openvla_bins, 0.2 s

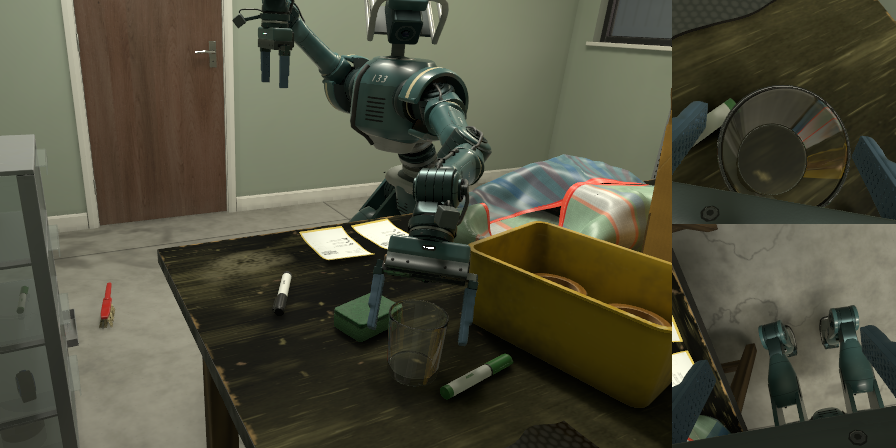R -151 -353 1287, -5 93 36, -46 -34 82, 110. L 109 139 704, -20 92 -34, -97 -14 21, 110. Camera 450, 5 -93 -36

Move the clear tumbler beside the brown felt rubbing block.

128 128 128 128 128 128 255 129 128 128 128 128 128 162
